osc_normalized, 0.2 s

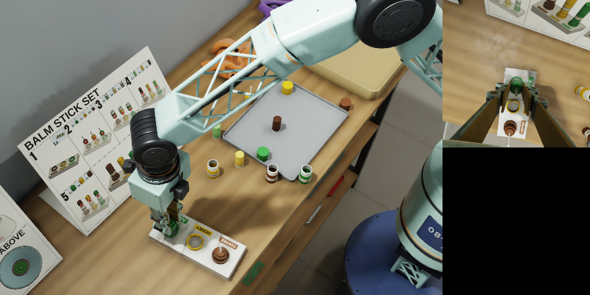R 641 -563 82, -1 0 -100, -99 -15 1, 31. Camera 1027 -110 1194, -47 -35 -81, -61 79 1

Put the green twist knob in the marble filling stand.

[-0.003, 0.000, -0.037, 0.000, 0.000, 0.000, 1.00]
